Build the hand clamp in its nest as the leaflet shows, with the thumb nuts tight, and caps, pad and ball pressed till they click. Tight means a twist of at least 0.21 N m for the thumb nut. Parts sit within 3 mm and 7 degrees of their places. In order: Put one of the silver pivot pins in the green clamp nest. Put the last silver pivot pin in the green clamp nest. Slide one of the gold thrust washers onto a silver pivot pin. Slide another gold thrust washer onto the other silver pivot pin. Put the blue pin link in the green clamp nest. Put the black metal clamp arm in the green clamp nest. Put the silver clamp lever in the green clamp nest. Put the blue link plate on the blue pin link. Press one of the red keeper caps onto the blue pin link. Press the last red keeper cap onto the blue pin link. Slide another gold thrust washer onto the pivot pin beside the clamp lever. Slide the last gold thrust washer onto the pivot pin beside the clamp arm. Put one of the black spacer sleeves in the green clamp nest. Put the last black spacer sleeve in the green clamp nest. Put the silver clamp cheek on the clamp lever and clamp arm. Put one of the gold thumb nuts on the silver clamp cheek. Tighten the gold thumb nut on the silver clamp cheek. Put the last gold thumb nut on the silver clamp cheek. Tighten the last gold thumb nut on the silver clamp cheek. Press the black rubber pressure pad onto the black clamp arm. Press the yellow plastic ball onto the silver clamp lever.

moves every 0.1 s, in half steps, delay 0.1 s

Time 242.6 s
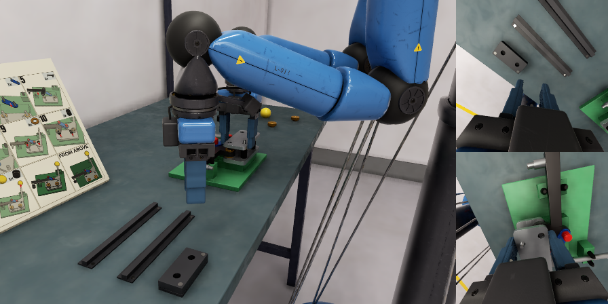C521 R509574453500600500407500538058e584526479 L490566374500600500483500599032e567526388

R501504502
R500506500
R500510500
R500500500
hold
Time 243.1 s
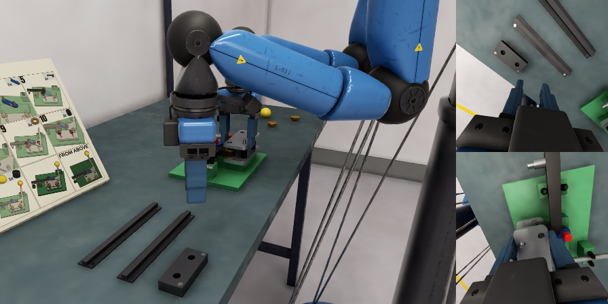C521 R509574453501600500407501538058e584526479 L490566374500600500483500599032e567526388

hold
hold
hold
hold
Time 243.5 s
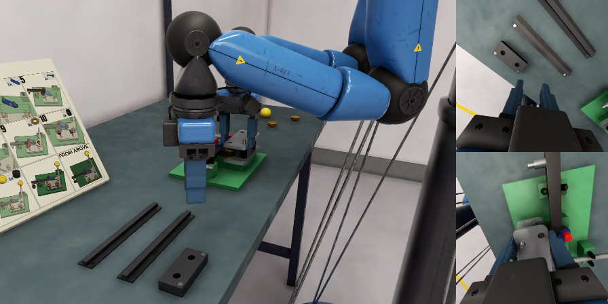C521 R509574453501600500407500538058e584526479 L490566374500600500483500599032e567526388

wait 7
R500498500
R501498497
hold
hold
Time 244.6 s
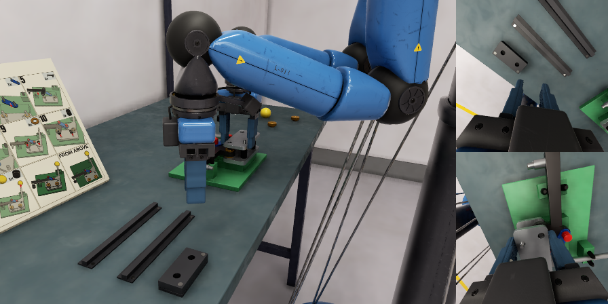C521 R509574453500600500407500538058e584526479 L490566374500600500483500599032e567526388

R498500501
R498502501
R500502500
R500504500
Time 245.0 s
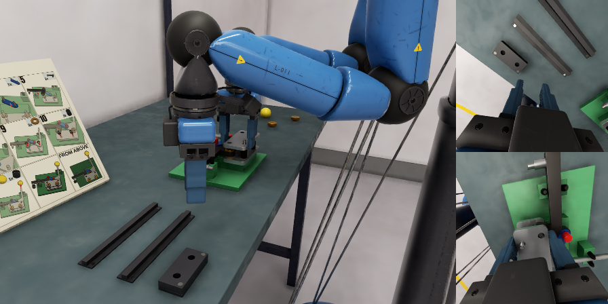C521 R509574453500600500407500538058e584526479 L490566374500600500483500599032e567526388

R500504500
R500504500
R500504500
R500504500
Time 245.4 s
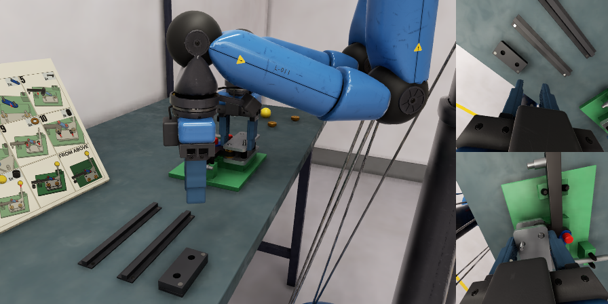C521 R509575453500600500407500538058e584526479 L490566374500600500483500599032e567526388

R499504498
hold
R499502498
R500504500
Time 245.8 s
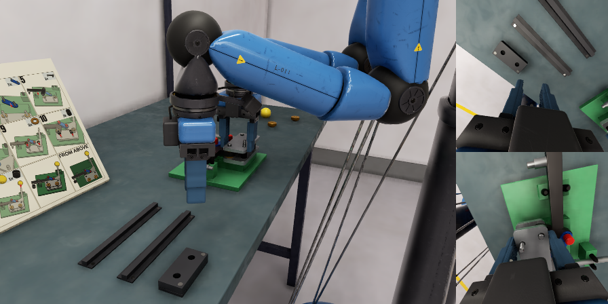C521 R509576453501600500407500538058e584526479 L490566374500600500483500599032e567526388

hold
hold
R500500500
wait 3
R500498500
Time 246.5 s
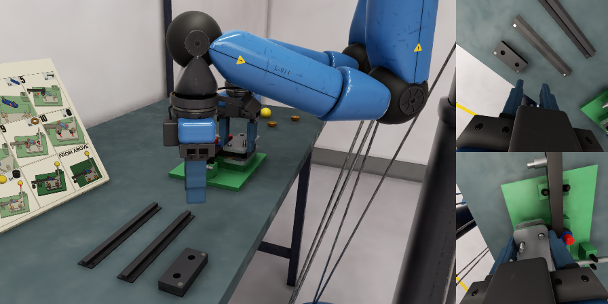C521 R509576453500600500407500538058e584526479 L490566374500600500483500599032e567526388

hold
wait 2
R500500500500500500514
R500500500500500500509
hold
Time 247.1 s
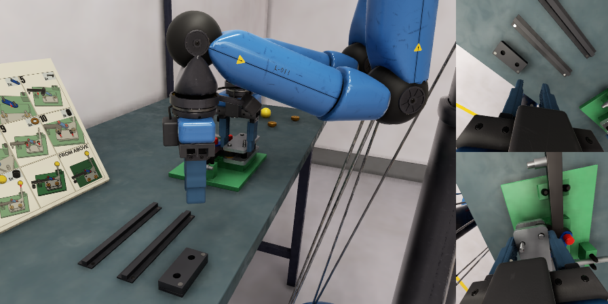C521 R509576453500600500407500538058e584526479 L490566374500600500483500599032e567526388

hold
hold
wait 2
R500500500
R500492500
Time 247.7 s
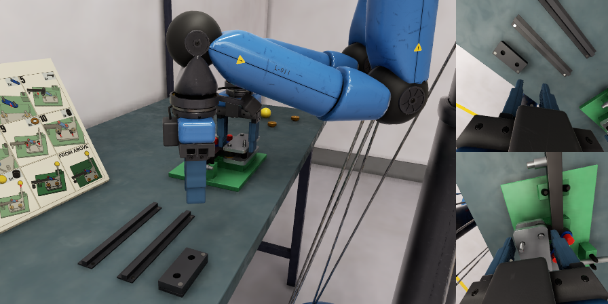C521 R509576453500600500407500538067e584526479 L490566374500600500483500599032e567526388

R498482501
R498474501
R500468500
R504464507
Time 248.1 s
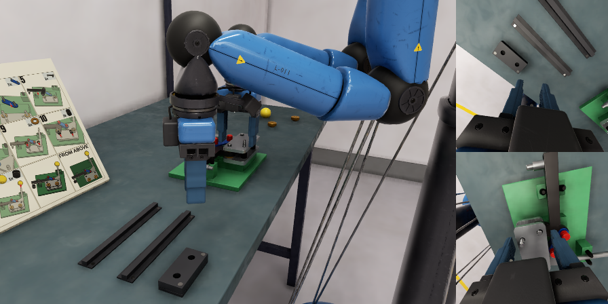C521 R509573453500600500407500538067e583526479 L490566374500600500483500599032e567526388

R508466519
R514478536
R519490552
R523498561
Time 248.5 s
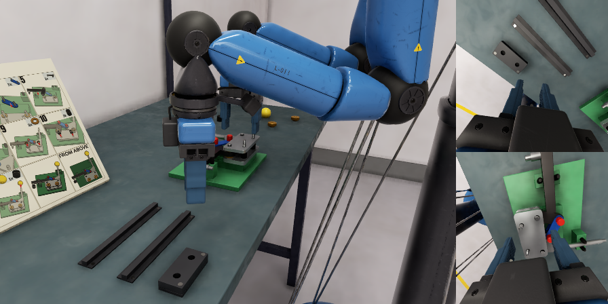C521 R510566457500600500407500538067e585527480 L490566374500600500483500599032e567526388

R527502566
R525500567
R521498565
R521500565
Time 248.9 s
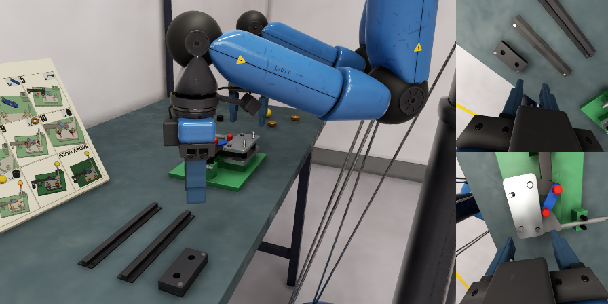C521 R516566473500600500407500538067e592527483 L490566374500600500483500599032e567526388

R523500564
R525500565
R527502566
R527504566
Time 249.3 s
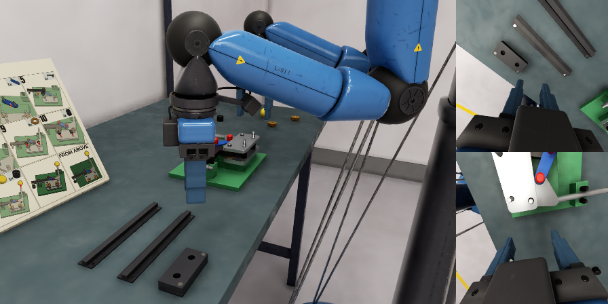C521 R521566488500600500407501538067e598528484 L490566374500600500483500599032e567526388

R525504567
R523502568
R522500567
R521500565
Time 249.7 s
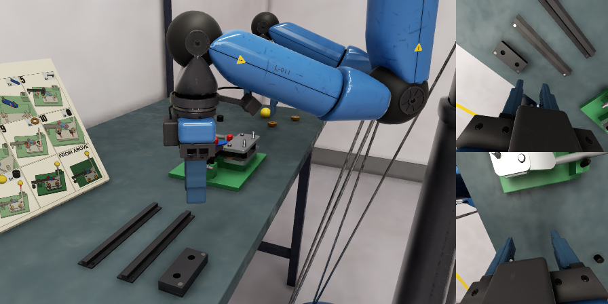C521 R526567501500600499407500538067e601527483 L490566374500600500483500599032e567526388

R520502563
R518502565
R519500566
R522502567
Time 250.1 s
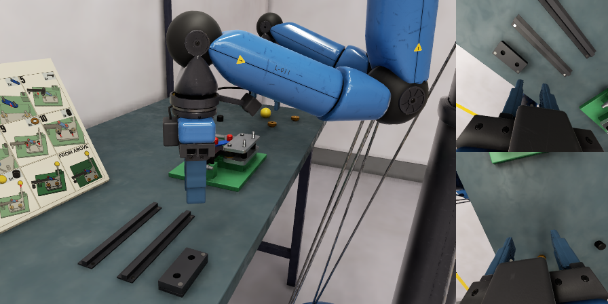C521 R530567515500600499407500538067e600527482 L490566374500600500483500599032e567526388

R523506568
R522518562
R520532556
R517538551
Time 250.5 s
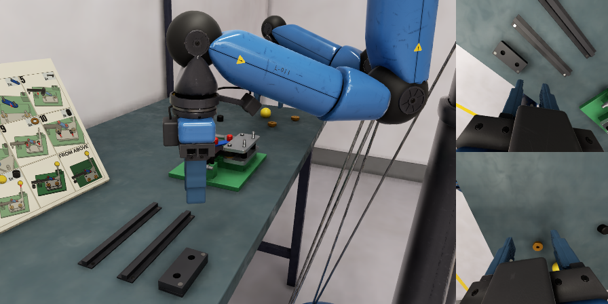C521 R536570532500600499407500538067e598528483 L490566374500600500483500599032e567526388

R513538546
R515536541
R514532536
R511526531
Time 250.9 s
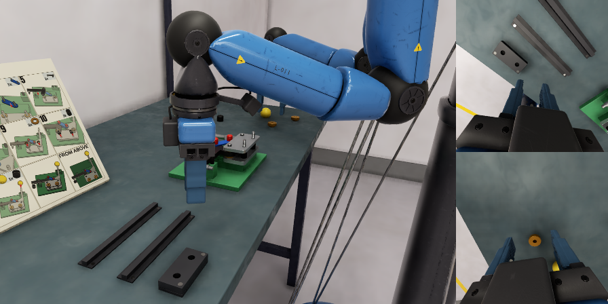C521 R539578541500600500407501538067e596527485 L490566374500600500483500599032e567526388

R509522525
R508516519
R506512513
R504508509501500502500
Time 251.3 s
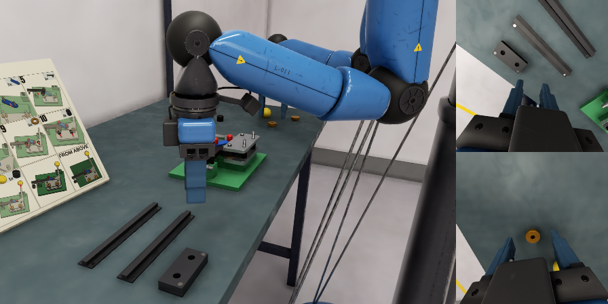C521 R541583547500600500407500538067e594527487 L490566374500600500483500599032e567526388

R502504506
R502502503
R501500502
hold
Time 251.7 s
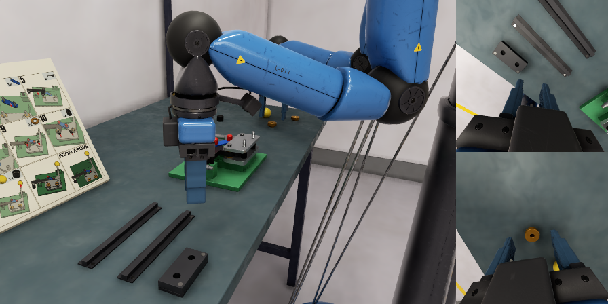C521 R542584548500600500407500537067e594527487 L490566374500600500483500599032e567526388

hold
R500502500500500500477
R500504500
R500508500
R501510502
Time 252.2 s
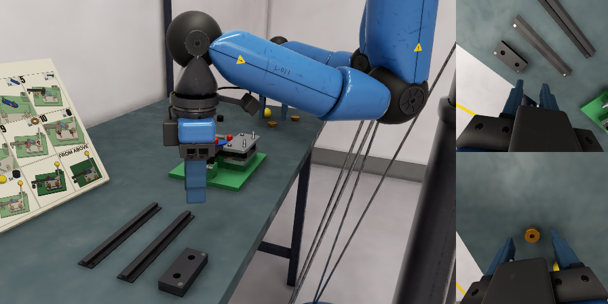C521 R542585548500600500407500537064e594527487 L490566374500600500483500599032e567526388

R501510502
R501508502
R501510502
R500510500
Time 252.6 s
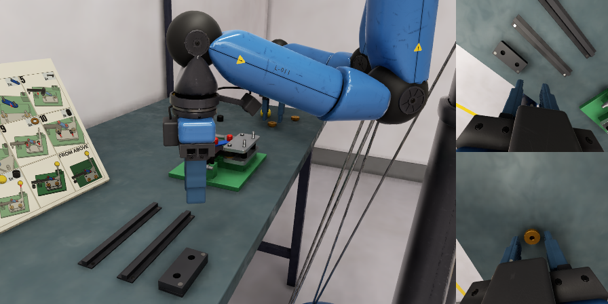C521 R542587548500600500407500537044e594527488 L490566374500600500483500599032e567526388

R500508500
R500510500
R501510502
R498506501
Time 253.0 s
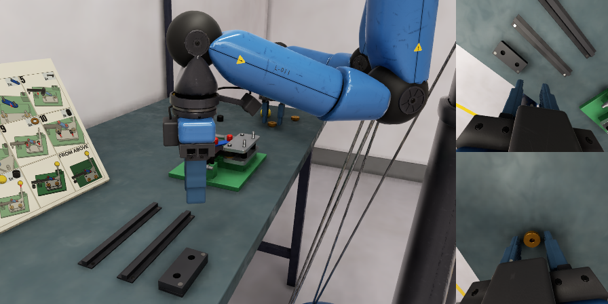C521 R542589548500600500407500537044e594527488 L490566374500600500483500599032e567526388

R498502501
hold
hold
R502502499
R502502496
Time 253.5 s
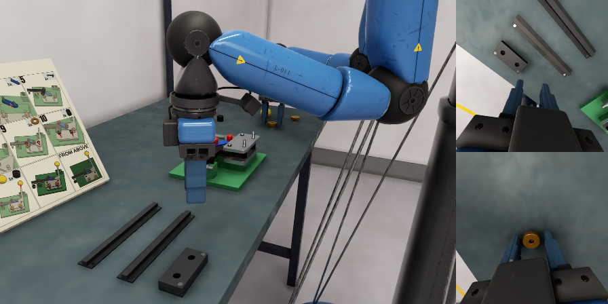C521 R542590549500600500407500537044e594527488 L490566374500600500483500599032e567526388

R501502494
hold
R499502498
hold
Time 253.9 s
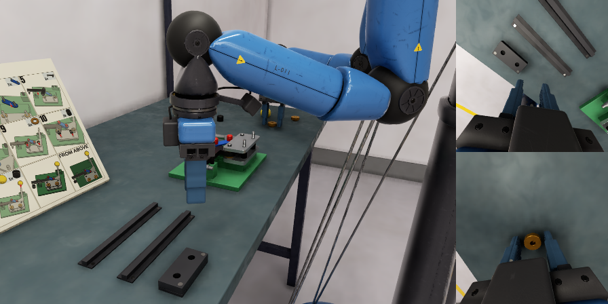C521 R542591548500600500407500538044e594527487 L490566374500600500483500599032e567526388

hold
hold
R500498500500500500494
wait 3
R500500500500500500494
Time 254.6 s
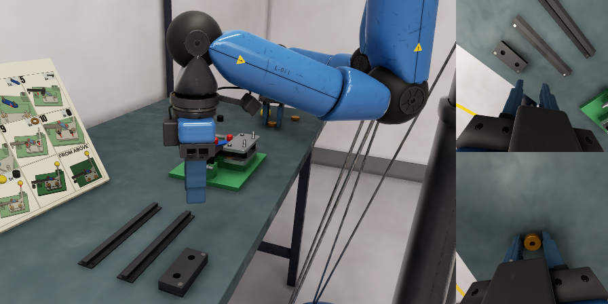C521 R542591548500600500407500538038e594527487 L490566374500600500483500599032e567526388

hold
R500500500500500500494
hold
R500500500500500500494
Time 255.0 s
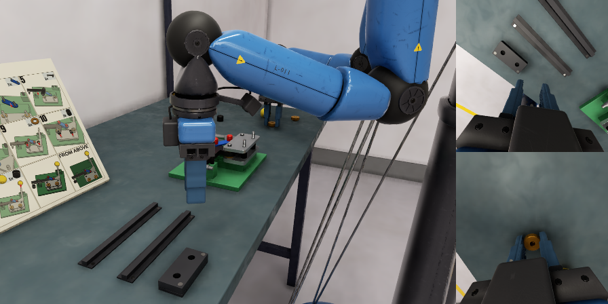C521 R542591548500600500407500538028e594527487 L490566374500600500483500599032e567526388

hold
R500500500500500500494
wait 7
R500498500
R500492500
R502486499
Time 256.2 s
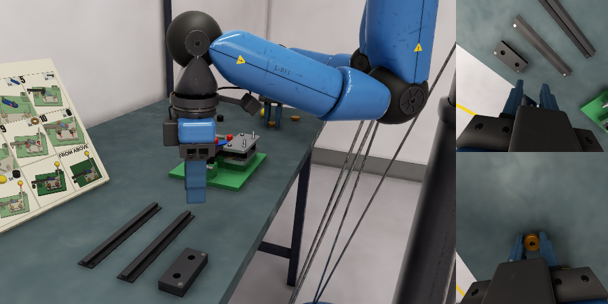C521 R542591548500600500407500538027e594527487 L490566374500600500483500599032e567526388

R502482499
R502478499500498500500
R500472500500494500500
R497468499500490500500
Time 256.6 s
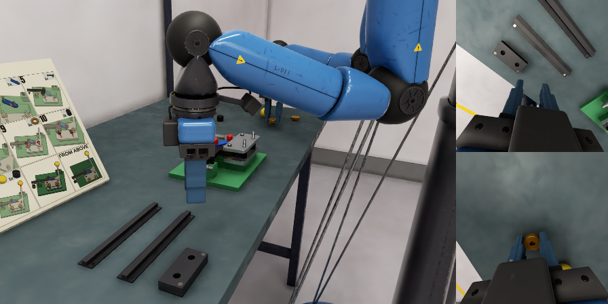C521 R542587548500600500407500537027e594527487 L490566374500600500483500599032e567526388

R497464495500486500500
R495462489500480500500
R493464478500476500500
R490466466499476498500
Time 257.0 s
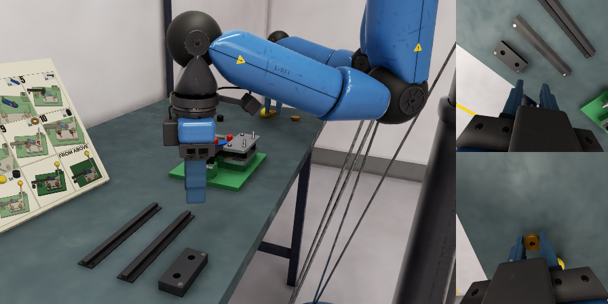C521 R541579546500600500404499526027e595527487 L490566374500600500483500599032e567526388

R488474456499474498500
R486482449500470500500
R487486447500470500500
R487488447498472501500
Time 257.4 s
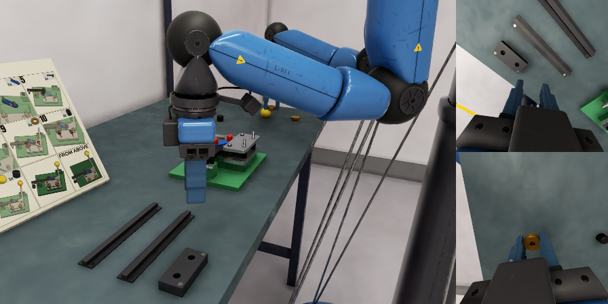C521 R538573537500600501400500506027e597528484 L490566374500600500483500599032e567526388

R484486446498472501500
R482484443500470500500
R480486444500470500500
R479486447498472501500
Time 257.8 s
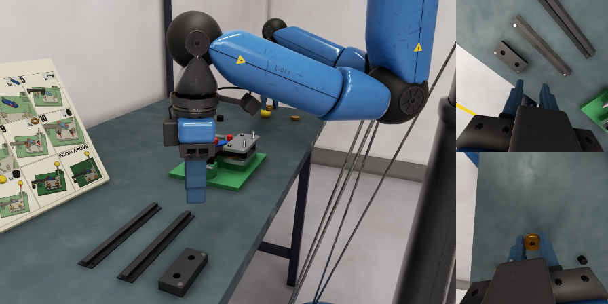C521 R535570525500600501401500483027e601527482 L490566374500600500483500599032e567526388

R482486447497472499500
R485488448499470498500
R485490448500470500500
R482490447498472501500
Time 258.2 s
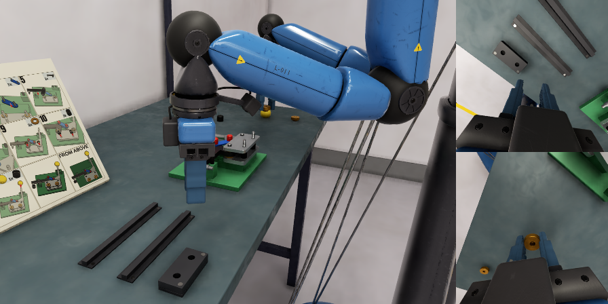C521 R531568513501600501408501462027e602527482 L490566374500600500483500599032e567526388

R484494446498472501500
R484498446500470500500
R484498443500470500500
R484496443498472501500
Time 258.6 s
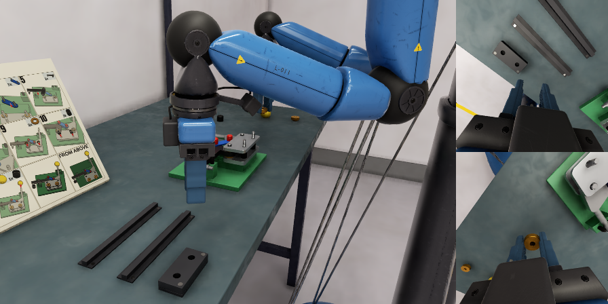C521 R527566501500600501419501442027e603527482 L490566374500600500483500599032e567526388

R484496443497472499500
R484498443499470498500
R483500444500470500500
R481498445498472501500
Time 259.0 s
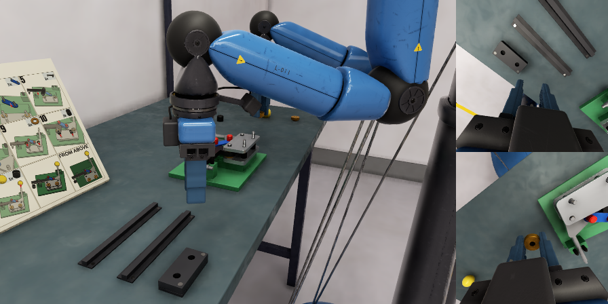C521 R524566490500600501431501427027e601527483 L490566374500600500483500599032e567526388

R483498444498472501500
R487502444498470501500
R488502446500470500500
R488502446500472500500
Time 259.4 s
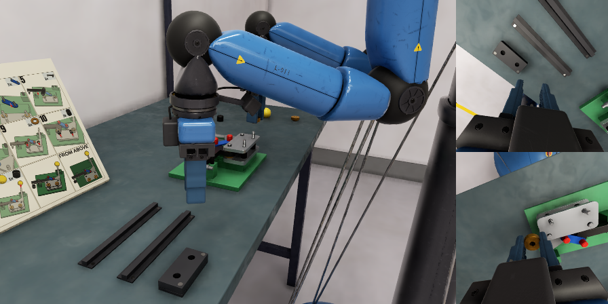C521 R520566476500600501452500412027e598528484 L490566374500600500483500599032e567526388

R488500448499474498500
R485498452497474499500
R486498457498476501500
R486498461500478500500
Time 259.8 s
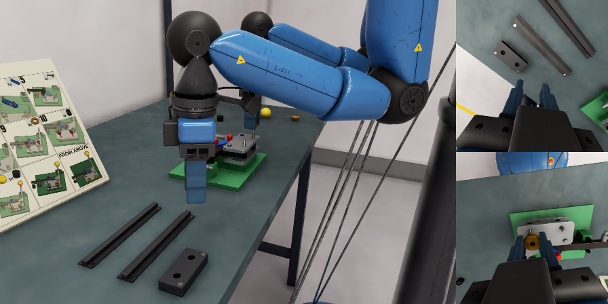C521 R518566465500600501472501404027e593527482 L490566374500600500483500599032e567526388

R489498464500480500500
R491500465500484500500
R493500471498488501500
R495500477498490501500
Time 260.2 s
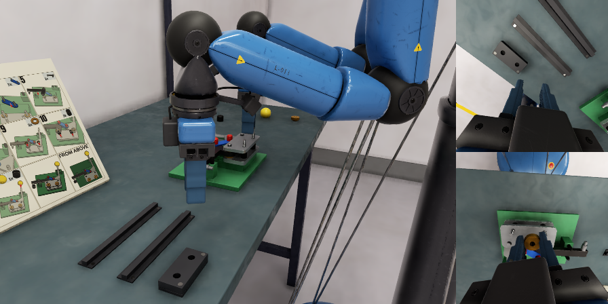C521 R515566456500600501486501401027e589527481 L490566374500600500483500599032e567526388

R496500483500494500500
R497500488
R497498492
R497498495
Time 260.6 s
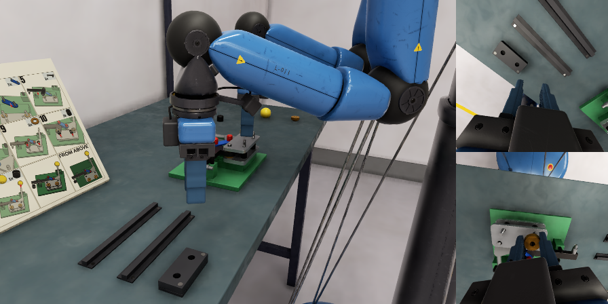C521 R514567452500600501491501400027e587527480 L490566374500600500483500599032e567526388

hold
hold
hold
R499502498
R498506497
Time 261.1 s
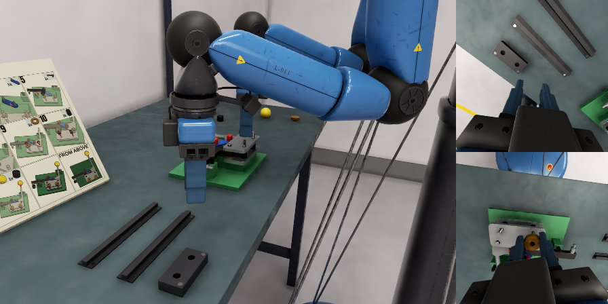C521 R514566452500600501491501400027e586527479 L490566374500600500483500599032e567526388

R498506497
R497506499
R498504501
hold
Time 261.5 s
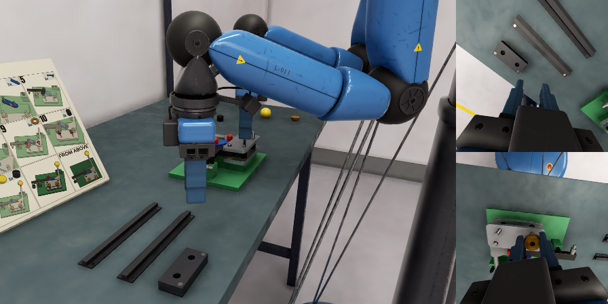C521 R513568451500600501491501400027e586527479 L490566374500600500483500599032e567526388

hold
hold
R502502499
R503504501
R501504502
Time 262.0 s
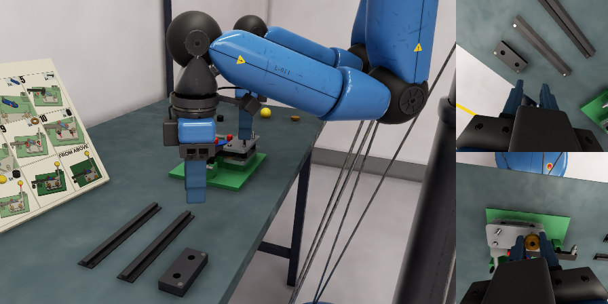C521 R513568451500600501491501400027e586527479 L490566374500600500483500599032e567526388

hold
R500502500
R500502500
R500502500
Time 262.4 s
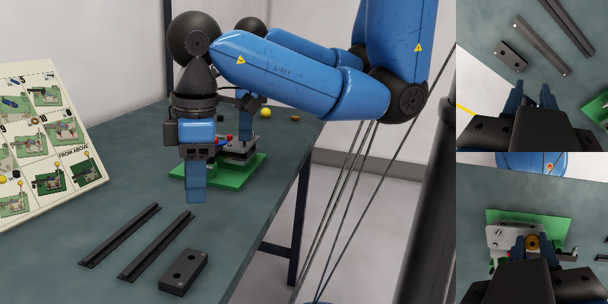C521 R513569451500600501491501400027e586527479 L490566374500600500483500599032e567526388

R500504500
R500504500
R500504500
R500504500
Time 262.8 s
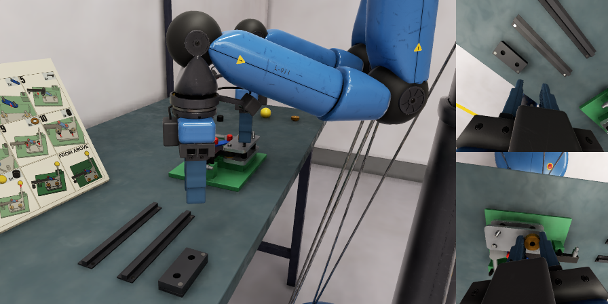C521 R513570451500600501491501400027e586527479 L490566374500600500483500599032e567526388

R500504500
R502504499
R502504499
hold
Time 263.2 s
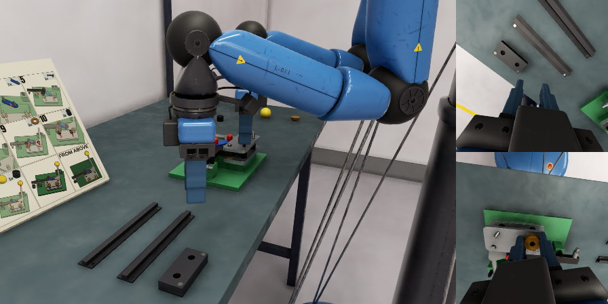C521 R513571451500600501491501400027e587527479 L490566374500600500483500599032e567526388

R501502502
R501504502
R500504500
R498506501
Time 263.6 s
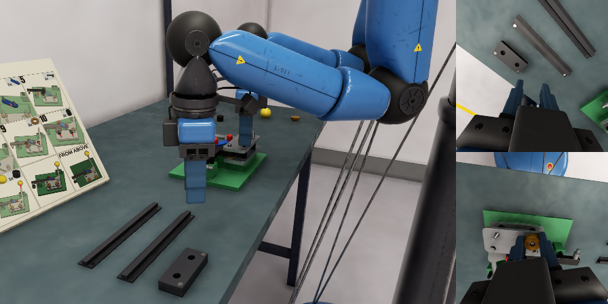C521 R513572451500600500491500400027e587527480 L490566374500600500483500599032e567526388

R500500500
hold
hold
hold
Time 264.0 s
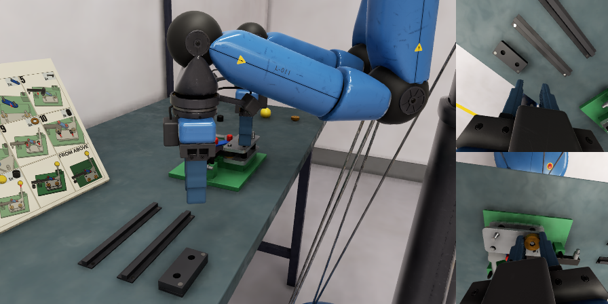C521 R513572451500600500491500400027e587527479 L490566374500600500483500599032e567526388

hold
hold
hold
R501500502500514500500
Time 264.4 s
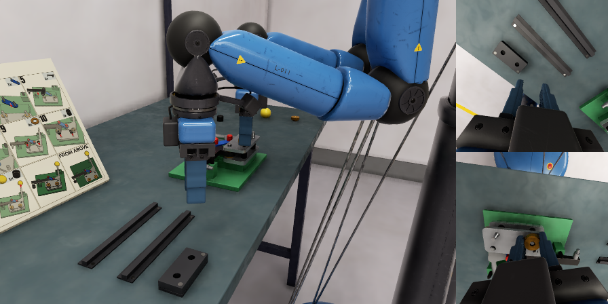C521 R513572451500600500491500400027e587527479 L490566374500600500483500599032e567526388

R500500500500530500500
R500502500500552500500
R500502500500572500500
R500502500500582500500
